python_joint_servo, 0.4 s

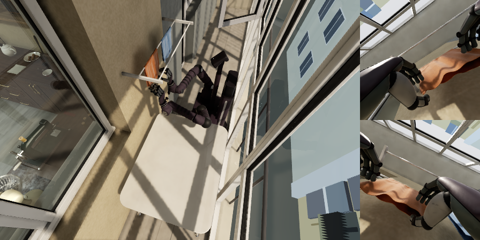R joints -57 40 17 76 -6 -81 -66, 444 323 1301, 76 25 60, -62 -2 79, 40, tips 15 15 139, 21 70 141, 4 69 140, -12 70 136, -27 73 121. L joints -57 -41 -48 110 -50 -57 -4, 445 487 1294, 83 -8 54, 55 -2 -84, 40, tips 15 -15 139, 21 -70 141, 4 -69 140, -12 -70 136, -27 -73 121. Torso joints 212. Camera -69 1380 2304, 17 -54 -83, -95 -30 0
right.servo_j([-0.998, 0.698, 0.293, 1.330, -0.106, -1.422, -1.151])
right.gripper.move(0.040)
right.move_thumb(0.015, 0.015, 0.139)
right.move_index(0.021, 0.070, 0.141)
right.move_middle(0.004, 0.069, 0.140)
right.move_ring(-0.012, 0.070, 0.136)
right.move_little(-0.027, 0.073, 0.121)
left.servo_j([-1.003, -0.718, -0.842, 1.918, -0.879, -1.002, -0.071])
left.gripper.move(0.040)
left.move_thumb(0.015, -0.015, 0.139)
left.move_index(0.021, -0.070, 0.141)
left.move_middle(0.004, -0.069, 0.140)
left.move_ring(-0.012, -0.070, 0.136)
left.move_little(-0.027, -0.073, 0.121)
torso.move(0.212)

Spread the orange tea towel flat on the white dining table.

right.servo_j([-0.978, 0.631, 0.291, 1.367, -0.099, -1.393, -1.130])
right.move_thumb(0.015, 0.014, 0.139)
right.move_middle(0.004, 0.070, 0.140)
right.move_ring(-0.013, 0.070, 0.136)
right.move_little(-0.027, 0.072, 0.121)
left.servo_j([-1.002, -0.697, -0.818, 1.884, -0.860, -0.974, -0.064])
left.move_thumb(0.015, -0.014, 0.139)
left.move_little(-0.027, -0.072, 0.121)
